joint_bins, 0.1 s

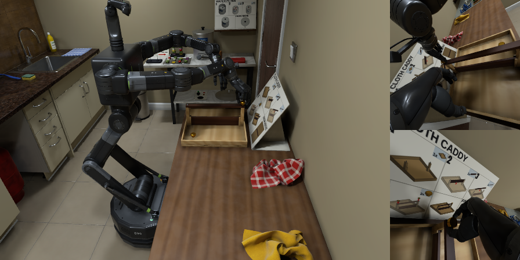R joints 87 -12 -90 40 50 -81 83, 634 57 164, 0 0 -100, 89 -45 0, 16, tips 14 25 125, 15 68 126, 7 45 69, -10 41 62, -22 40 56. L joints 96 57 -98 97 105 -51 -22, 499 215 190, 0 0 -100, -54 84 0, 69, tips 15 -5 125, 24 -89 125, 6 -89 125, -10 -41 66, -22 -39 60. Torso joints 333. Base. Camera 540 -1289 833, -11 84 -54, 99 11 -4

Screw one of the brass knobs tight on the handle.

128 128 128 128 128 128 128 55 125 128 128 131 128 128 128 128 128 128 128 128 128 128 128 128 128 128 128 128 128 128 184 128 128 128 128 128 128 128 128 128 128 128 128 128 128 128 128 128 128 128
